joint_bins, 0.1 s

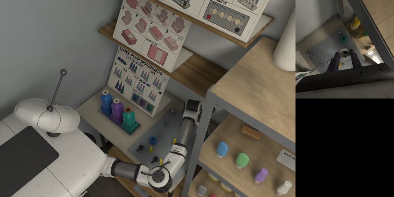R joints 74 98 -79 94 -93 87 -140, 775 -264 203, 28 -11 -95, -34 -94 1, 32. Torso joints 590. Base. Camera 5 -603 1423, 46 43 -78, 67 -74 -1

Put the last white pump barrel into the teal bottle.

126 133 134 123 132 134 126 1 128 128 128 128
